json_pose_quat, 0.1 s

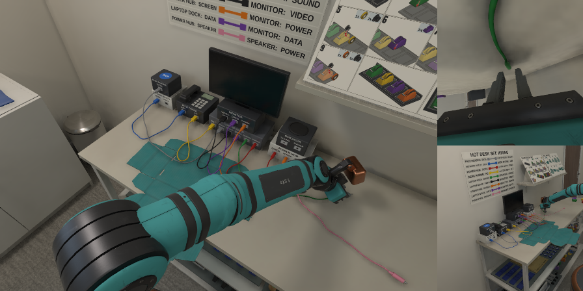R 857 -248 854, 60 -48 -64, 62 79 0, 21. Camera 226 -213 1555, 53 43 -73, 66 -76 3
{"arm": {"position": [0.857, -0.248, 0.854], "rotation": [0.398, 0.296, 0.857, -0.140], "gripper": 0.021}}

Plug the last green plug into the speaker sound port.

{"arm": {"position": [0.865, -0.256, 0.839], "rotation": [0.400, 0.296, 0.856, -0.140]}}
